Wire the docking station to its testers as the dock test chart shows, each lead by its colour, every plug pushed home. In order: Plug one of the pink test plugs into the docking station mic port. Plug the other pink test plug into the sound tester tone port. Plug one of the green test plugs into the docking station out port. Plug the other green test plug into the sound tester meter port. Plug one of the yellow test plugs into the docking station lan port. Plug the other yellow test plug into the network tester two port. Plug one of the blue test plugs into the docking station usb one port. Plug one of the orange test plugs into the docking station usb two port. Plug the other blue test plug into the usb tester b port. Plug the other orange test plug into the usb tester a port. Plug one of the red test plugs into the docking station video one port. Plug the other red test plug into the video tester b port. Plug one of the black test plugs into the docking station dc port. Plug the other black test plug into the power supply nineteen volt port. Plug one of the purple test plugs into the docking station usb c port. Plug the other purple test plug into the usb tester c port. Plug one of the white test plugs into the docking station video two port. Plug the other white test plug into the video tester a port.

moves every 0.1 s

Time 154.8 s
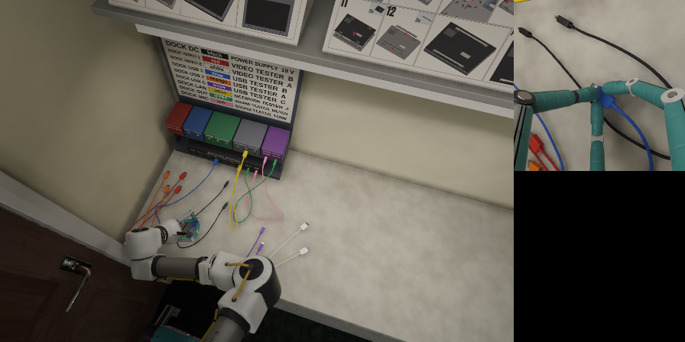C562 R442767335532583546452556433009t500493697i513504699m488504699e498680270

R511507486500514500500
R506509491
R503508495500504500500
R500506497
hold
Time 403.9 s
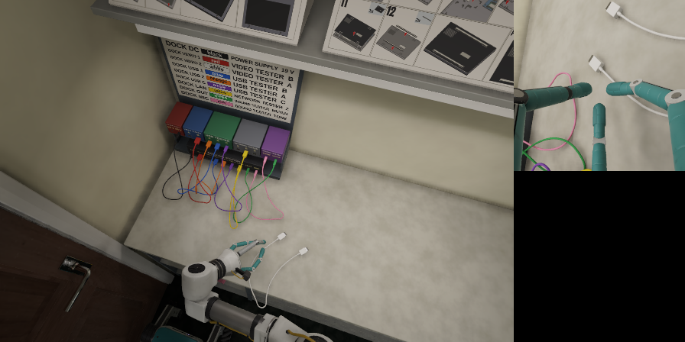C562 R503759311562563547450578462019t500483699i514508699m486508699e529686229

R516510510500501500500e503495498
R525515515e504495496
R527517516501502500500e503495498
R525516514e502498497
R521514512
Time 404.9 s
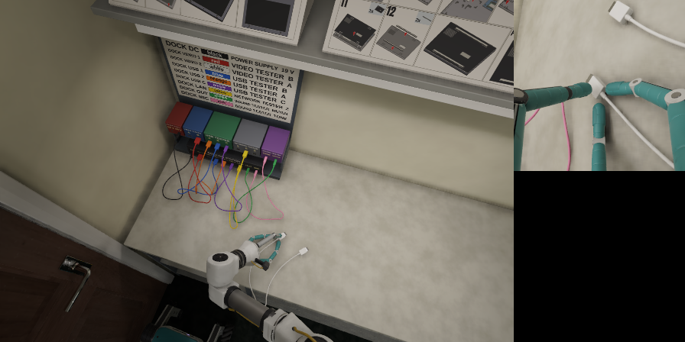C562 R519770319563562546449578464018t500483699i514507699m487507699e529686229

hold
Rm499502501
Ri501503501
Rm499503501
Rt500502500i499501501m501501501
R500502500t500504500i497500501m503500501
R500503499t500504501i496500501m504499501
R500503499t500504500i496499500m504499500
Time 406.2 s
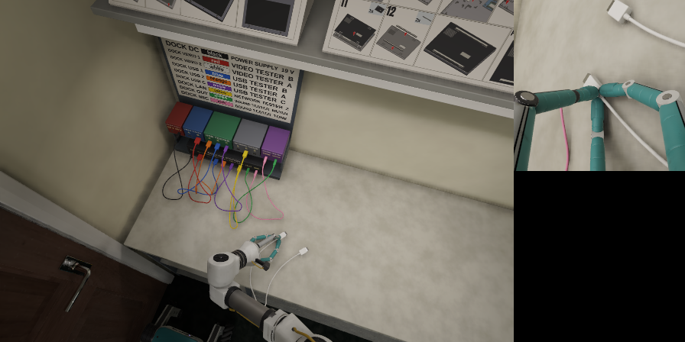C562 R519771320563562546449578464004t500492699i509502699m492502700e529686229

Rt500506498
Rm507498498
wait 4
R499498498
R499495498
R500492498
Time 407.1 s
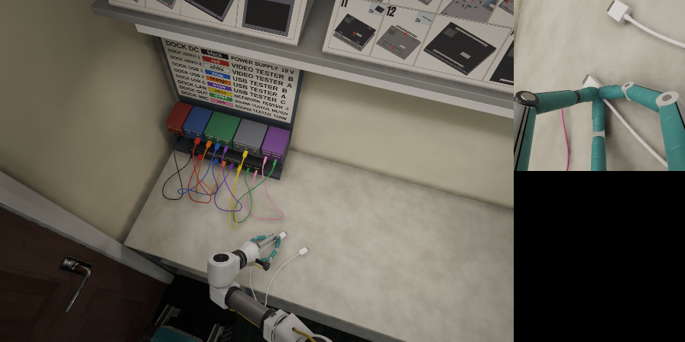C562 R519771319563563546449578463000t500494699i506503699m494503699e530686229

R500488498
R499486499
R498484499t500501501i500500501m502500500
R491483494t500503501i497499501m504498500
R485483488t500504500
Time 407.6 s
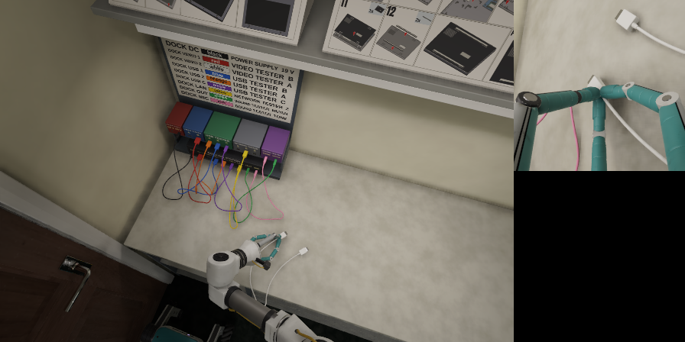C562 R519765319563563546449578464001t500495700i507504700m494503700e531684228

R484488488t500507499i495497499m506497499
R490493493i494496499m507496499
Rt500506499i493496499
Rm507495498
Rt500507497i493496496m508495496
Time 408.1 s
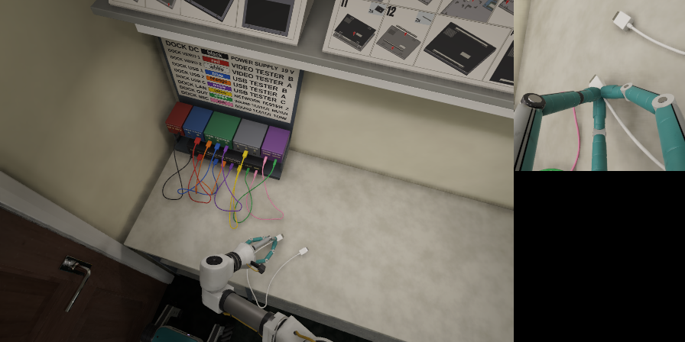C562 R515763316563563546449578463000t500496701i506504702m494503702e531684227

Rt500510496i489494495m512493495
Rm512493495
hold
hold
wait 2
R489495496500498500500
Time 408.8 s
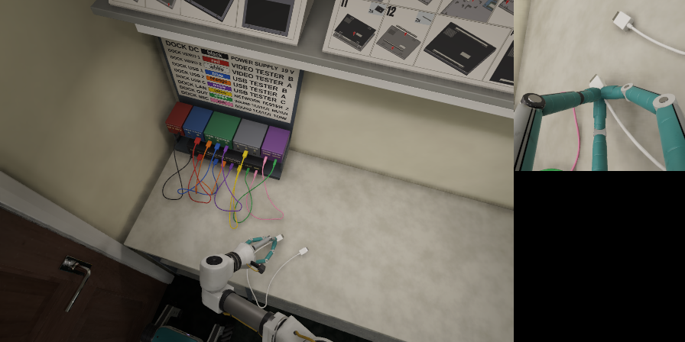C562 R515763316563563546449578463000t500497701i506504701m495504701e531684227

R477491493501496499500
R464488488501493498500
R456486485502492498500e496504505
R450486484502491498500e494505509
R446486486502490498500
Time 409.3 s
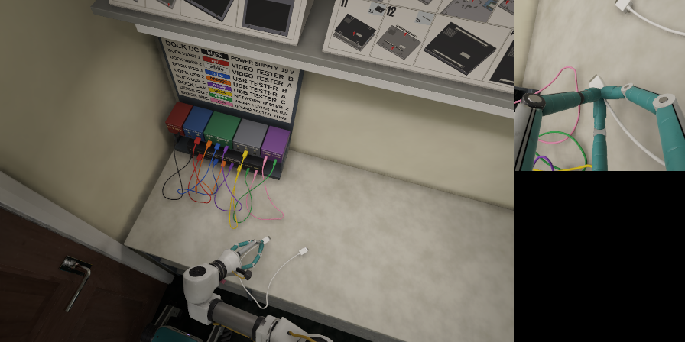C562 R501758312559561553454580460000t500497701i506504701m495504701e529685229

R441487491502489498500
R438489497502488498500
R438492505502488498500
R441494512502488498500
R444495519502487498500e475507531
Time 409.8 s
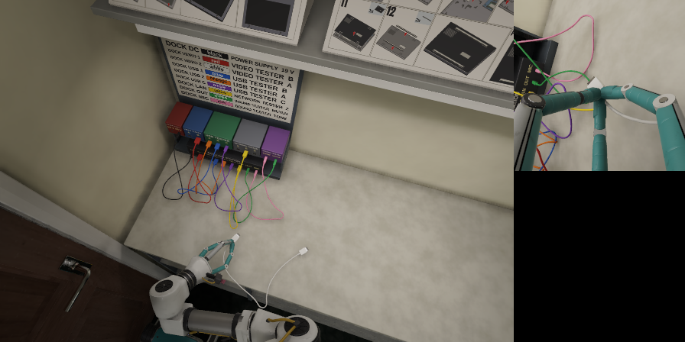C562 R474754313550557565464582455000t500497701i505504701m495504701e520692240

R445495522502487499500e475504530
R444496524503487499500e473503530
R442498523503487499500e471505528
R443499522502487499500e472503527
R447500522502487498500
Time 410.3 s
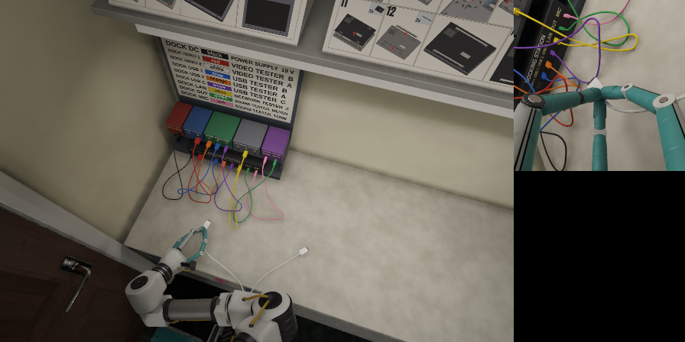C562 R449753324538554575475584452000t500497701i505504701m495504701e507695254

R453499521502488499500
R459497518502489499500
R467495514502492500500
R475495510501494500500
R484497505501496500500
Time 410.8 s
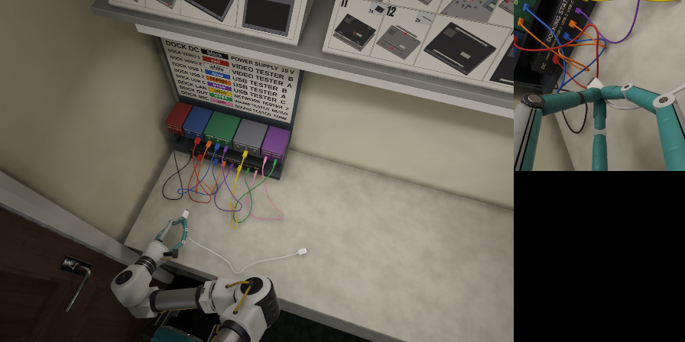C562 R433752332528551581483586452000t500497701i505504701m495504701e498695261

R492498502
hold
hold
hold
hold
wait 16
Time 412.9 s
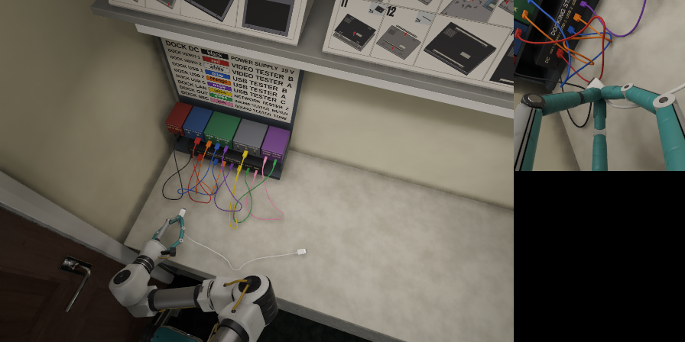C562 R430752333526551582484586452000t500497701i505504701m495504701e497695262

hold
hold
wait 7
R487499502500498500500
R474498504500496500500
R459495507500494500500e475499516
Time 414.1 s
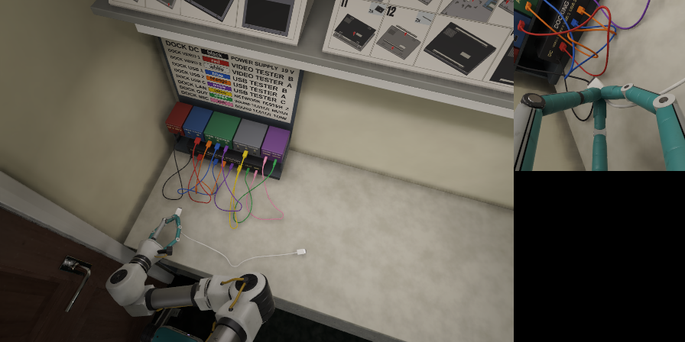C562 R427751334524551583485586451000t500497701i505504701m495504701e495696263

R452494509500493499500
R447493511500492499500i490493496
R445495511500492500500
R447494514500492500500
R454492517500494500500
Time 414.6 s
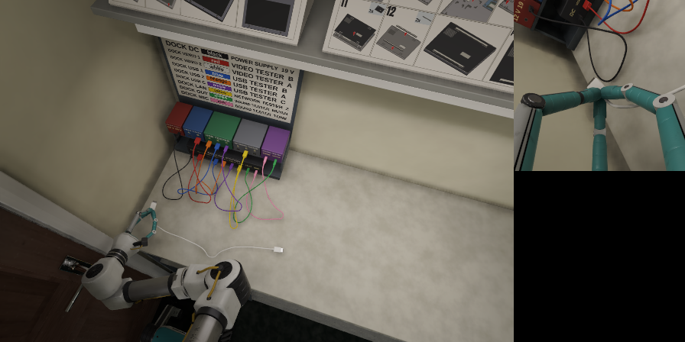C562 R402749340515551585491586450000t500497701i505504701m495504701e480696271

R482489525500498500500
R513487531500503500500
R536487533500507500500e521484501
R544489532500508501500e523484500
R542492535500507501500
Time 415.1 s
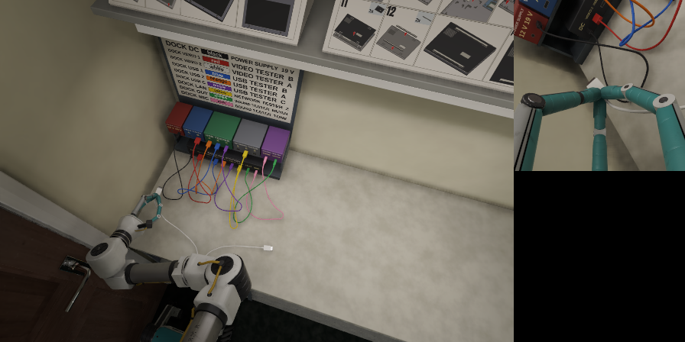C562 R410745353520551584488586450000t500497701i505504701m495504701e481691274

R538494540500506500500
R531496544501505500500
R526498546
R522498548501502499500
R521497549501501499500
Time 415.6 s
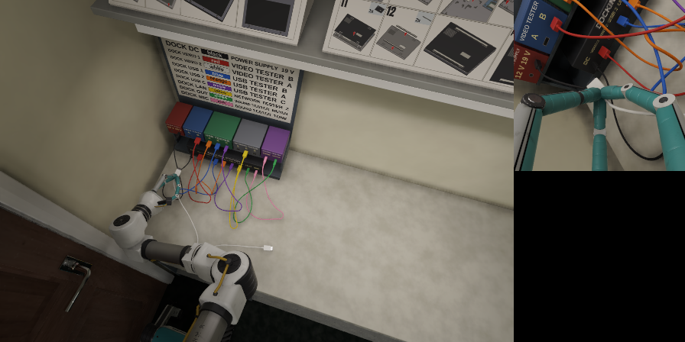C562 R424744373525550583485586452000t500497701i505504701m495504701e485686274

R521500549501501500500
R521504547501501500500e492494506
R517514536e490500504
R511521522
R505525509500500500500
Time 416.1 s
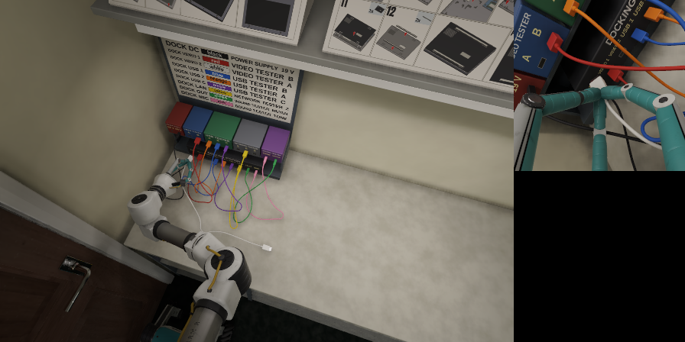C562 R432749389526550583485587453000t500497701i505504701m495504701e481685276

R502521503
R500512501
R499505500
hold
hold
hold
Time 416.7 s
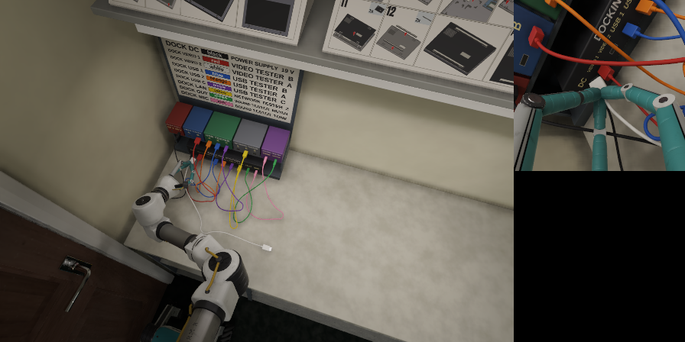C562 R433754390526550583485587453000t500497701i505504701m495504701e479688276

hold
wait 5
R504500498500498496500
R510501496500497492500
R517503493500495488500
R521504492500494486500
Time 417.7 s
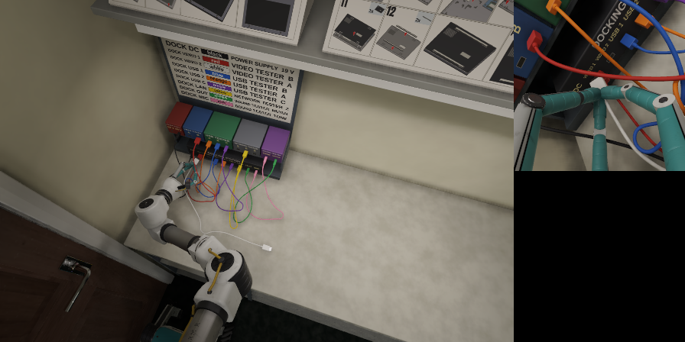C562 R437754389528547584495588452000t500497701i505504701m495504701e481687275

R522506494500493485500
R520508497499494485500
R516509502499495487500
R512509505499496489500
R507509507500496492500
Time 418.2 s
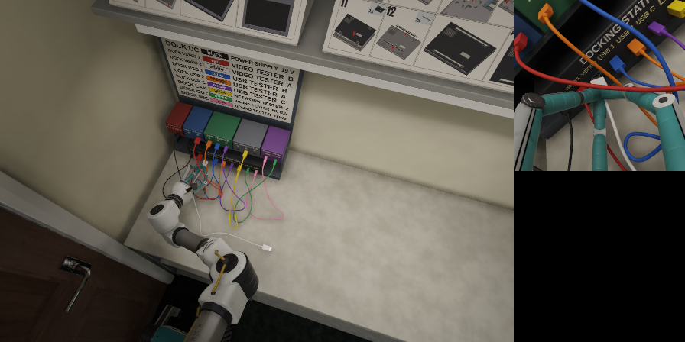C562 R445758389530543586516586452000t500497701i505504701m495504701e485686274

R505507506500497494500
R503505504
hold
hold
hold
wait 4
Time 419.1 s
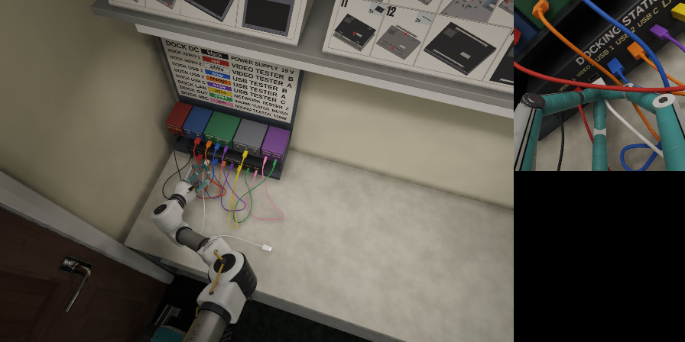C562 R447760391529541586521585452000t500497701i505504701m495504701e484687274

hold
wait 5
R499502502503499494500
R498504504505498490500
R498505505504497490500
R498503505
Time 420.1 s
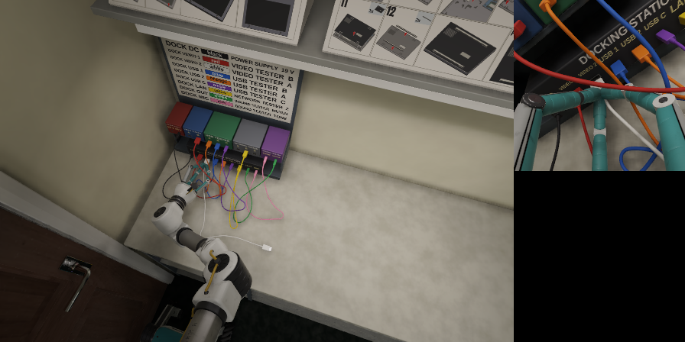C562 R447761392531535588530585456000t500497701i505504701m495504701e480689275

R500502504
hold
R499500502
R499499502
R500499503
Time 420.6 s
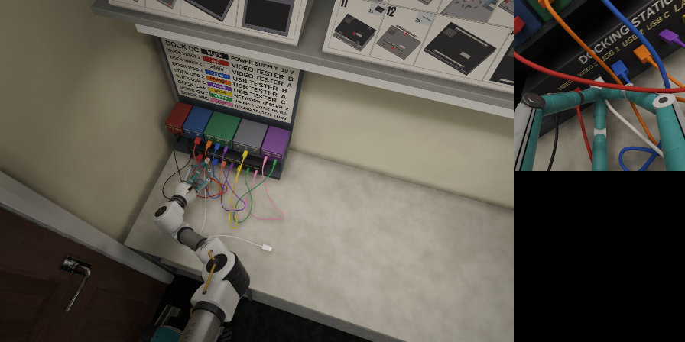C562 R447761393531535588530584456000t500497701i505504701m495504701e479690275

R500498503
R500498503
hold
hold
hold
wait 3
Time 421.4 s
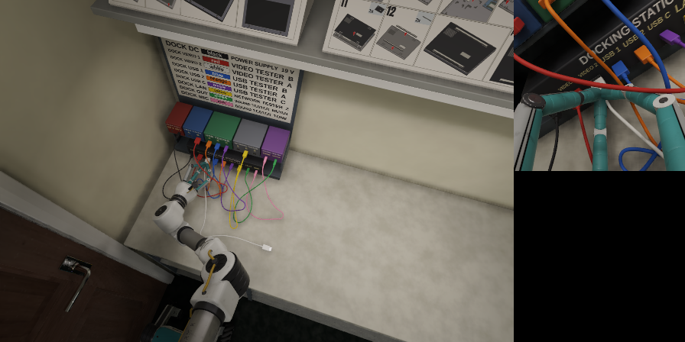C562 R447761394531535588530584456000t500497701i505504701m495504701e479690275

hold
hold
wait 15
R500499501
R500498500
R500498501500500496500
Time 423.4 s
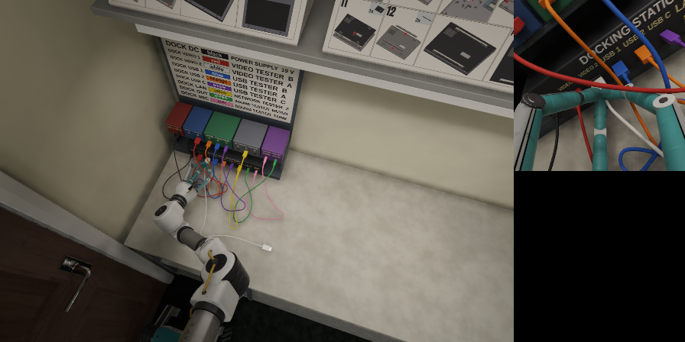C562 R447761394531535588530584456000t500497701i505504701m495504701e479690275

R500498502499500494500
R500498502500500500500
R502498502502501507500
R503498503
R502499503501500501500
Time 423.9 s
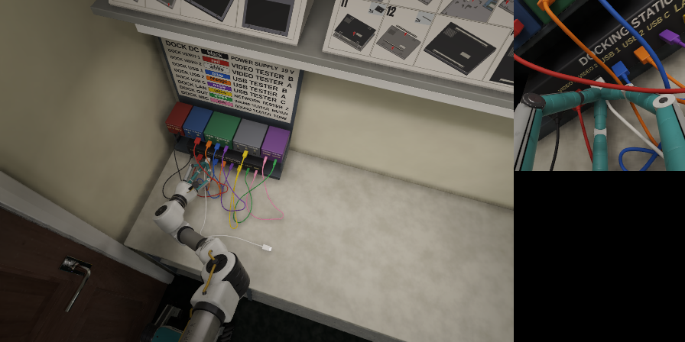C562 R447761394531535588529585456000t500497701i505504701m495504701e479690275

hold
R500498503500500497500
hold
hold
hold
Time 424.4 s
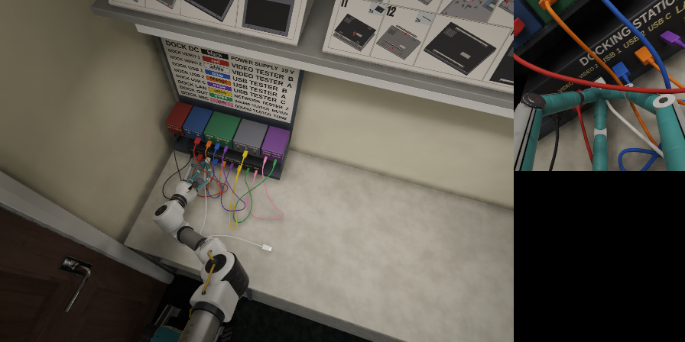C562 R447761394531535588530585456000t500497701i505504701m495504701e478690275

hold
R502498504
R503498506
R504498508501500503500
R505497508502500504500
R506498509500500500500
R505498509499500495500
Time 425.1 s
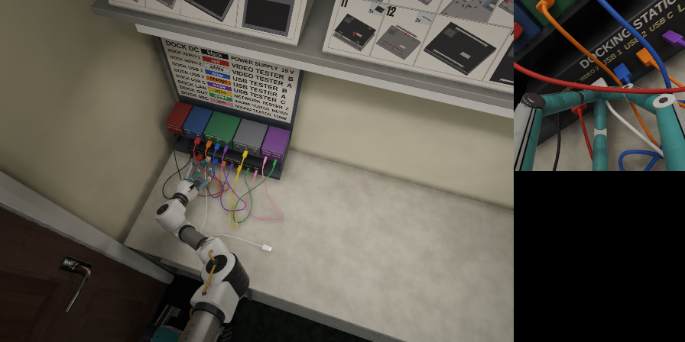C562 R447761395530535589528586457000t500497701i505504700m495504701e479690275

R506498510499501496500
R507498511501501500500
R508498510502501503500
hold
R508499510
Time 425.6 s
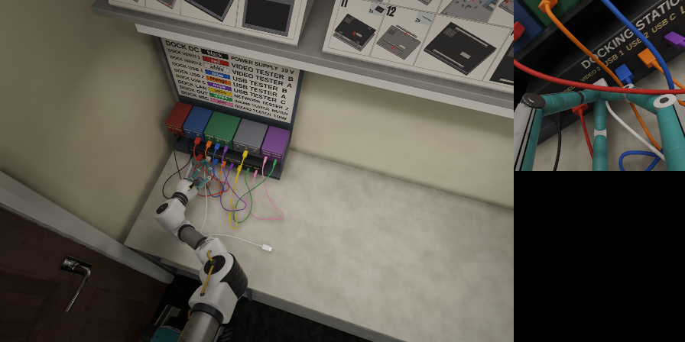C562 R447761396530535589529585456000t500497701i504504700m495504701e478690275

hold
hold
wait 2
R505499506500501499500t500508497m511493496
R502500502500501498500t500501498i498497498m504496497
R500500500t500490499i507502500m494502499
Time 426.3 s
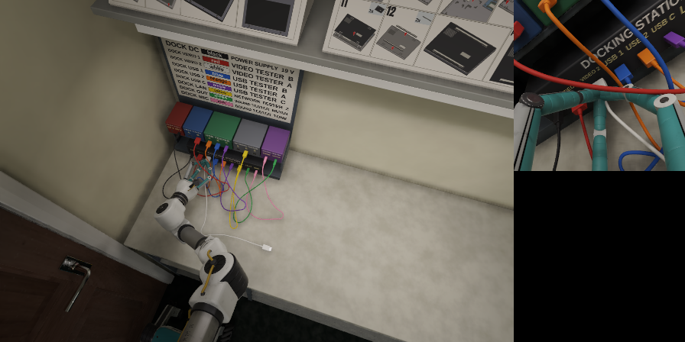C562 R447761396530535588529585456000t500496700i504504699m495504701e478690275

R498500497t500484499i513506500m488506499
R497497493t500486500i514508501m487508500
R496493490i513507501
R494487489i508505500m498502500
R493484490
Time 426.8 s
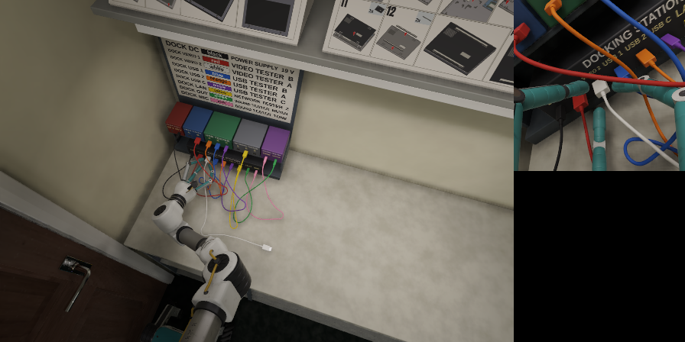C562 R446759393531535588530585456031t500480700i521512699m482511700e480690275

R494487493
Ri498499500m500499500
Ri496498500
Ri496498500
hold
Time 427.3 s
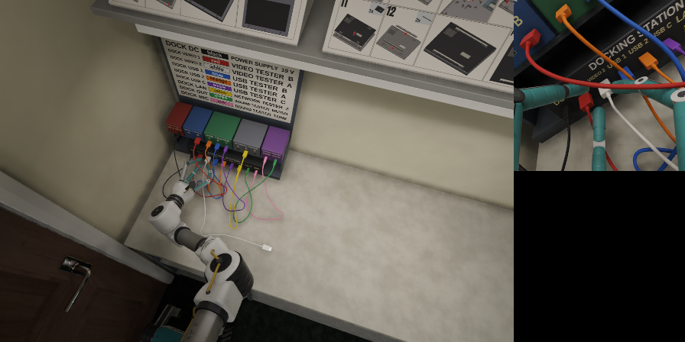C562 R445756392531535588530585456029t500480700i518511699m482510699e481688275

Ri499499500
R496498498t500504500i498498500m503499500
R486493493t500502500i499499500m502499500
R474486484t500511497i488493496m513493496
R466476473t500501500i499499500m502499500
R465469463t500506498i494497498m506496498
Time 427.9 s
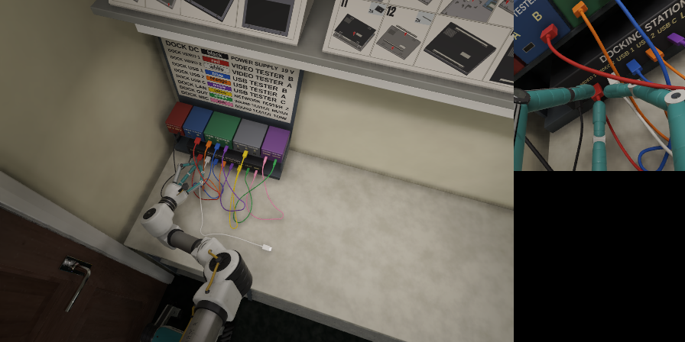C562 R438753387531535589530585456011t500488698i510506697m490506697e481688275

R471467451500502500500t500496501i504502502m495503502e508492501
R480469443501505501500t500497501e510495498
R488472439501507501500
R496476438502509502500
R505482440502510502500
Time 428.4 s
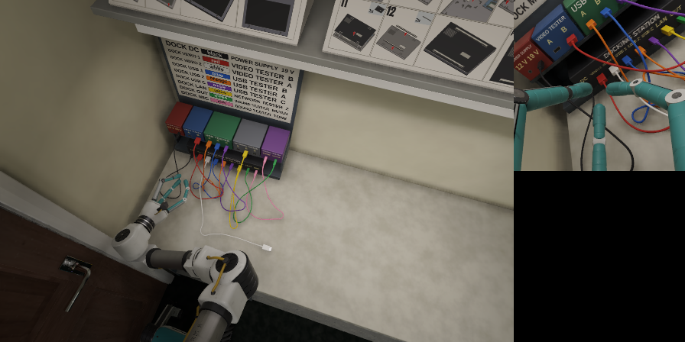C562 R430740364536535587526586455020t500484699i514508699m486508699e485686274

R512487444502512503500
R517491454502516505500
R518495465502519506500
R516498476503519505500
R513499484503517504500e491533484
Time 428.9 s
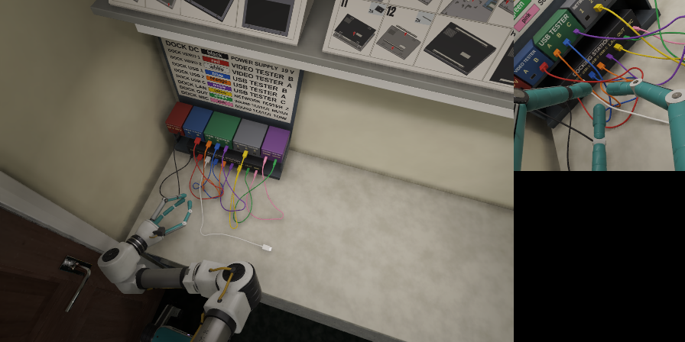C562 R438736344551536578509588454020t500484699i514508699m486508699e487694269

R511499488502515504500e488558465
R516500487502516505500e481577446
R524501484503519505500e471579438
R530502483503522505500e465566443
R531504484504523505500e462550453
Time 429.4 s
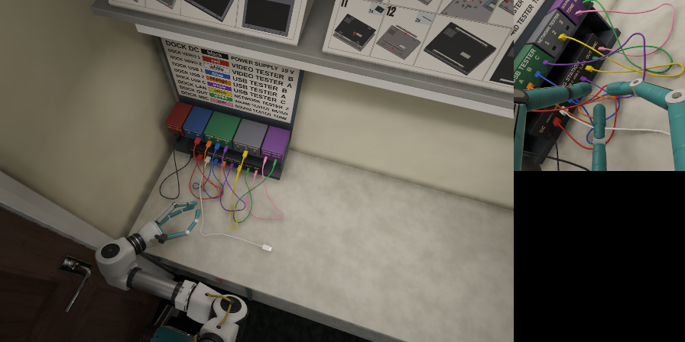C562 R448737337567539563489589456020t500484700i514508699m486508699e477722250

R530505485504523506500e462538462
R529506484504522506500e462529469
R528506484503522506500e463522475
R528507485503522506500e464516481
R528509487503523506500e464511486
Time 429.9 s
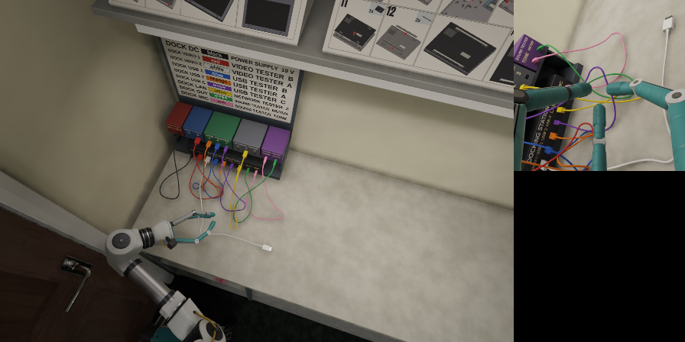C562 R460740329579544542468589466020t500484700i514508699m486508699e460734236

R527512489503523506500e463508490
R526513490503522506500e462505493
R526514491503522506500e461502497
R527515493503522506500e463498502
R528516494503522506500e465494507
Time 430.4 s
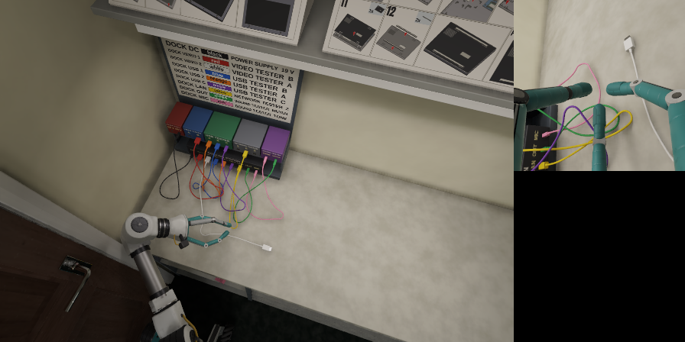C562 R473746323584551516451586484020t500484700i514508699m486508699e444736234

R528519495503522507500e474491513
R528521497503522507500e485489518
R527521497503522507500
R525520496503521506500
R517514496502515505500
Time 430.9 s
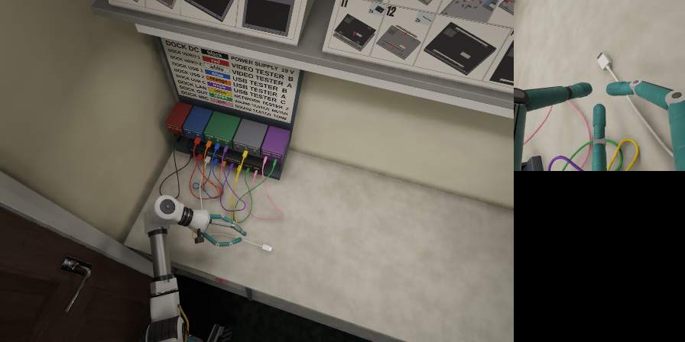C562 R485756320579560490440580507020t500484700i514508699m486508699e437732241

R509507497
R502501499501503501500
R499499499
hold
hold
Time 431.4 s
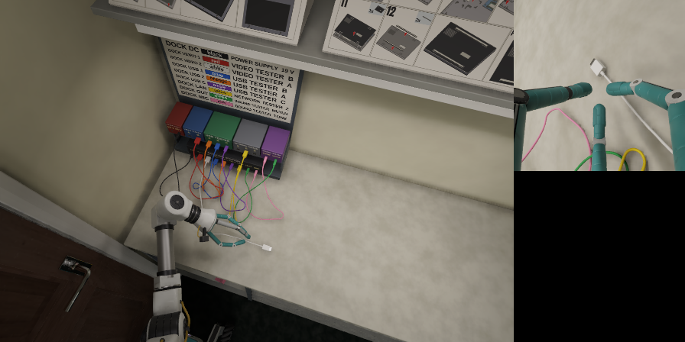C562 R489759318576563483439578515020t500484700i514508699m486508699e437731243

R505502498
R514507495500502500500
R523513492500503500500
R527516490500504500500
R526517490500504500500
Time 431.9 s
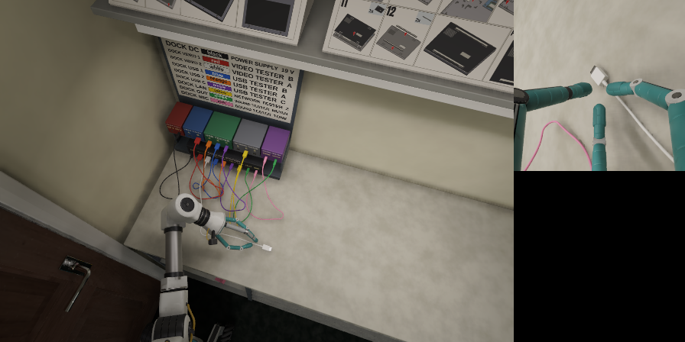C562 R497764316575563480439578517020t500484700i514508699m486508699e440732242

R522515492500504500500
R516513495
R511511497
R507509498
R506507498
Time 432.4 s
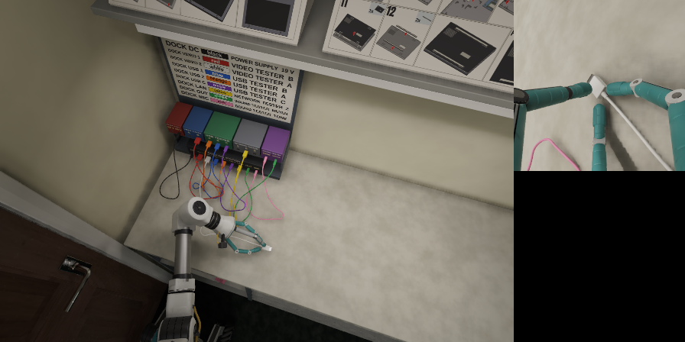C562 R503770314574563478440578518020t500484700i514508699m486508699e444732241

R504504499
hold
hold
R497502498t500501500i500501501m500501501
R495503496t500505500i497499501m503499501
R494503496i496499501m504499501
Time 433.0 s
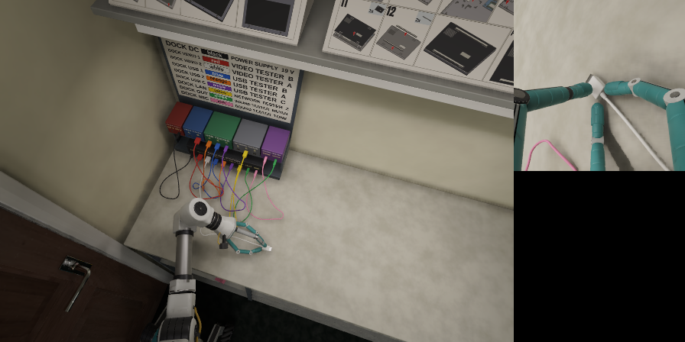C562 R503771313575563478440578518016t500485700i513505699m486505699e444733241

R496502497t500505500i496500500m506500500
Rt500505500i495500500m506501500
Rt500505500m506501500
Rt500505500i496500501m501503500
Rt500503499i497501500m504501499
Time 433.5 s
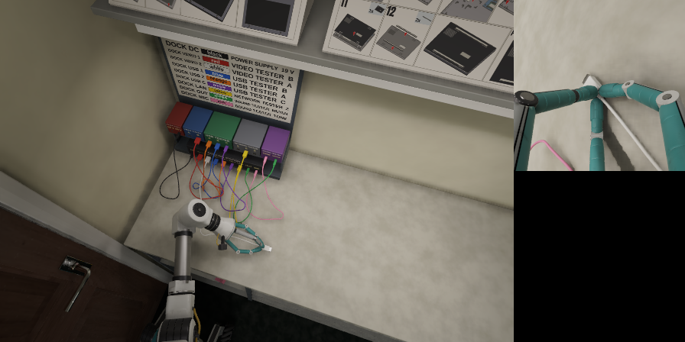C562 R503771313575563478440578518005t500492700i508502699m490502700e444733240

Rt500505497i494499497m508499497
Rt500507497i493498497m509498497
Rm508498498
hold
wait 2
R500498499
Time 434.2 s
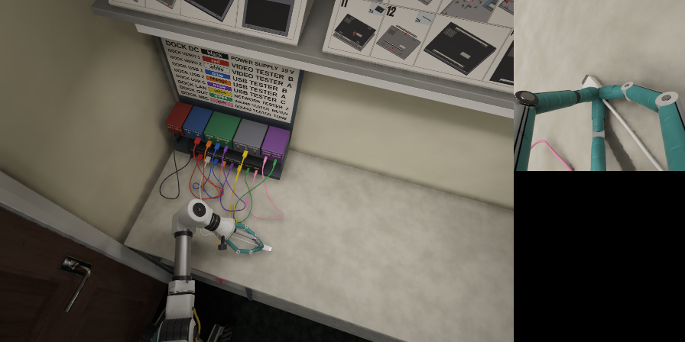C562 R503771313575563478440578518000t500494699i506502699m494502699e444733240

R500495500
R501492500
R500488500
R499485499
R496484499t500503501i497499501m504498501
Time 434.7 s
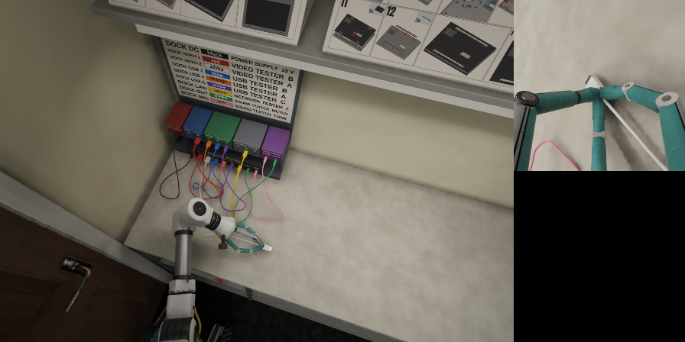C562 R503768313574563478440578518000t500495698i506503699m494503699e444733241

R489482502
R481483504t500504500i496498500m505498500
R483487504t500507500i493496499m508496499
R489493502t500506499
Rt500504499i495497498m506497498
